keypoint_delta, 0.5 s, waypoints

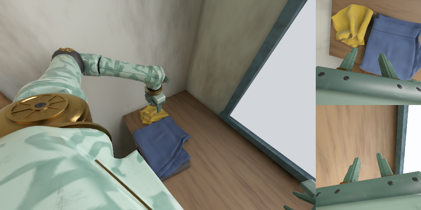R 396 439 38, 19 89 41, 67 -42 61, 40. L -12 451 439, 3 99 13, 56 10 -82, 52. Base. Head 48 45. Camera 1430, 0 71 71, 100 0 0

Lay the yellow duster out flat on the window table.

R500500500 L466530563505500518461504453 B500500500
